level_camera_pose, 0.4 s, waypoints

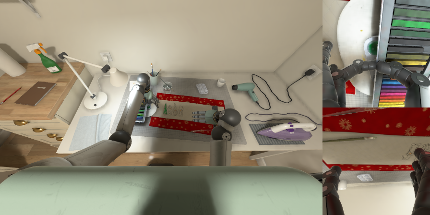R 279 592 328, -1 87 50, -100 -1 -1, 126, tips 0 -73 145, 23 72 147, 0 72 147, -23 72 147. L -103 666 485, 0 100 0, -100 0 8, 0, tips 0 9 128, 23 -79 145, 0 -6 131, -23 -79 145. Base. Head 0 56. Camera 1462, 0 83 56, 100 0 0
R570648332499587550400499499126t500500500i500500500m500500500r500500500 L474666371500600500400500508000t500500500i500500500m500500500r500500500 B500500500 E500500

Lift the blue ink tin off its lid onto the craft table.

Rm500501500r500501500 L474667371500600499400500508020t500515500i500484490m500488500r500484490
